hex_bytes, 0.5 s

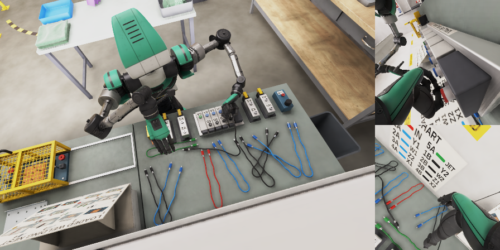R -154 701 298, 0 100 0, 41 0 -91, 96, tips 15 -12 123, 21 106 124, 4 106 125, -13 107 122, -28 104 102. L 166 908 491, 19 27 -94, 98 -2 19, 2, tips 18 -35 106, 19 -58 108, 7 -45 63, -10 -43 56, -22 -42 51. Base. Camera 992, -8 89 45, 100 9 0

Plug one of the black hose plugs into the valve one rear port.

80080080080080080000080080080080080080080080080080080080080080080081F7F280F7F08287D7FFF80E7FF802800800800800800800800800800800800800800800800
